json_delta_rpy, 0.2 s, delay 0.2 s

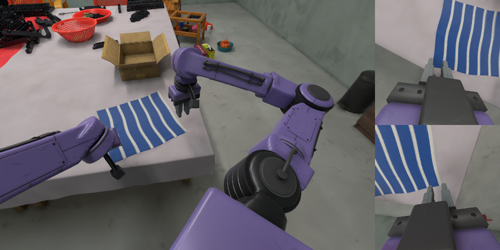R 387 -451 95, 13 -4 -99, -44 -90 -2, 22. L 490 -188 98, 53 -26 -81, -44 -90 0, 22. Camera 96 -65 549, 39 -55 -74, -82 -57 0

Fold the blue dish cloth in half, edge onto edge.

{"right": {"position": {"x": 0.1, "y": -0.3, "z": -9.0}}, "left": {"position": {"x": -0.1, "y": 0.0, "z": -8.3}}}
